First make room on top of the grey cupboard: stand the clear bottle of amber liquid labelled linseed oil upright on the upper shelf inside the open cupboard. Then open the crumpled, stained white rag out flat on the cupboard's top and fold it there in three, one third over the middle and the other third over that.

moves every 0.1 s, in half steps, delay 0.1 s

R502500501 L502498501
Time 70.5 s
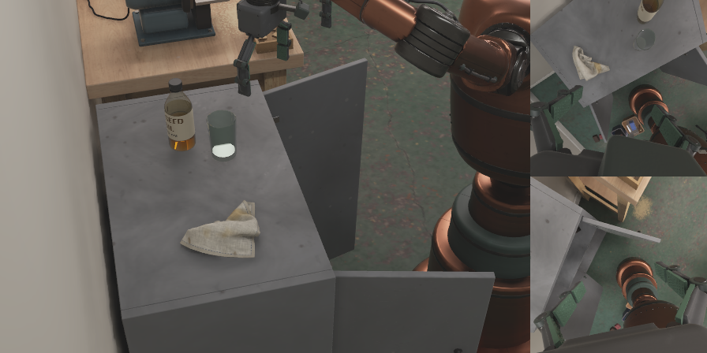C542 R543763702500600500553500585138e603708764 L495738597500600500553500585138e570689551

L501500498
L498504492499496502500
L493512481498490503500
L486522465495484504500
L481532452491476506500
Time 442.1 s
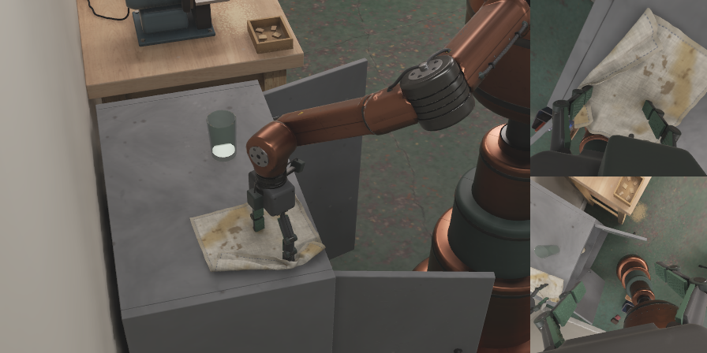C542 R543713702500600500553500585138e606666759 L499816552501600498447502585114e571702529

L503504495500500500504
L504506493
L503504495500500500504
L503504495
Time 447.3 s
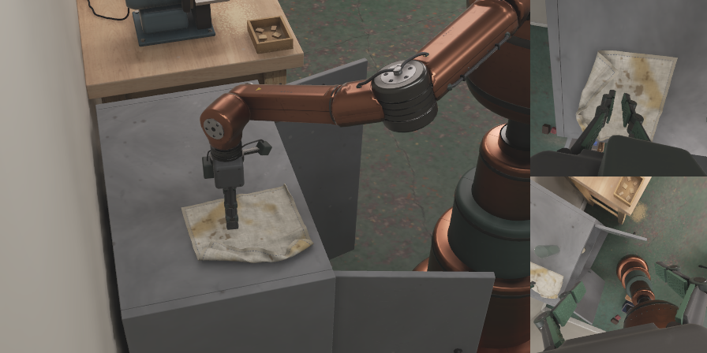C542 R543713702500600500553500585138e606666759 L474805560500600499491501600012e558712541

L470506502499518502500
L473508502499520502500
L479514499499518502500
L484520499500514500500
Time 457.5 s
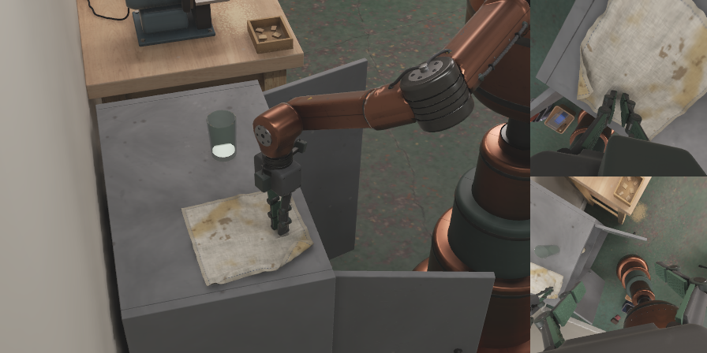C542 R543713702500600500553500585138e606666759 L502814564501600498439503579012e570703530

L503506499
hold
hold
hold
L504504498
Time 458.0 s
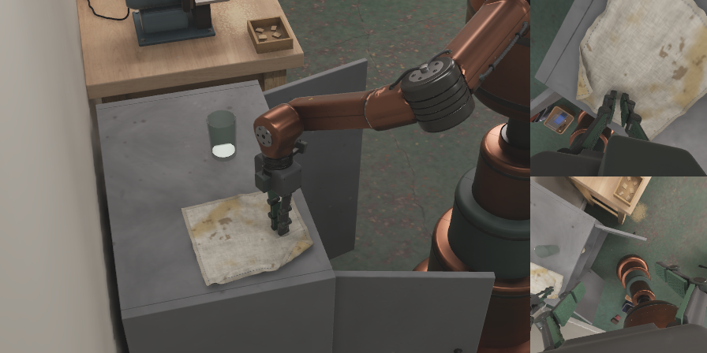C542 R543713702500600500553500585138e606666759 L502814564501600498439502579012e570703530

L506504494501500498509
L508504491
L510506488500500500516
L509506489
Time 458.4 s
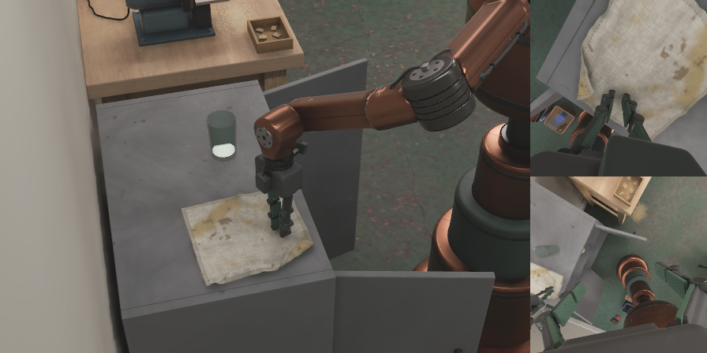C542 R543713702500600500553500585138e606666759 L503814563501600498439502579028e571702529

L509506489498500499507
L511506490
L511506490499500497510
L512508489
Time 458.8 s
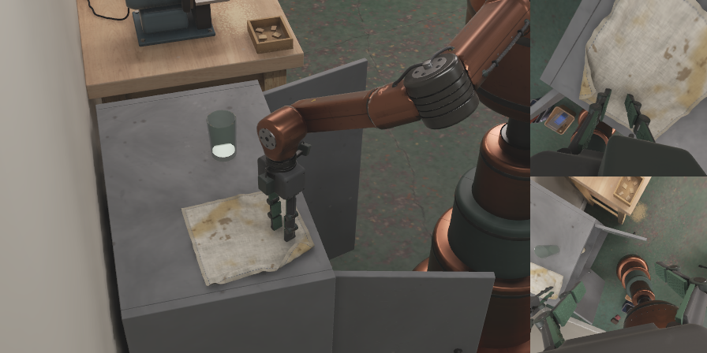C542 R543713702500600500553500585138e606666759 L504814561501600498439502579043e572700529

L509506489500498500508
L512506489498498499500
L508506491498500499507
L509508489
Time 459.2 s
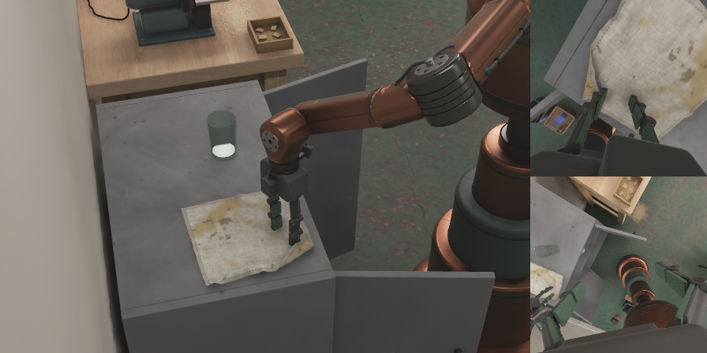C542 R543713702500600500553500585138e606666759 L505814559500600498439502579058e572698528

L508506491499500497508
L511506490
L510506492498498499507
L511506490
